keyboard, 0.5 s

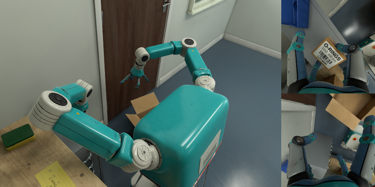R 16 800 1002, -18 98 0, 34 6 -94, 77, tips 0 -45 123, 96 0 108, 0 45 123, -89 0 114. L -269 784 692, -26 95 15, 58 3 81, 53, tips 0 33 123, 76 0 121, 0 -33 123, -76 0 122. Camera 1545, 5 66 75, 100 -7 0

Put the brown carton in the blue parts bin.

L> a103 r1 w53 k2 q17 j5 x15
